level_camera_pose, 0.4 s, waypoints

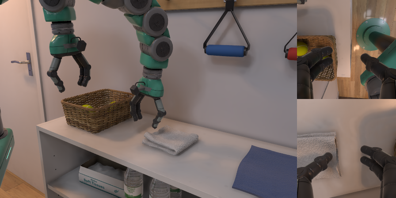R -5 272 712, -11 99 9, -78 -14 61, 53, tips 0 -36 145, 12 35 147, -12 35 147. L -230 149 686, 6 100 7, -63 9 -77, 54, tips 0 36 145, 12 -34 147, -12 -35 146. Camera 1200, 0 27 96, 100 -1 0
R499568428489599509422486561053t500500500i500500500m500500500 L443537421506600507437509423054t500500500i500500500m500500500

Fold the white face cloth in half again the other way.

R497576425488599509422485561053
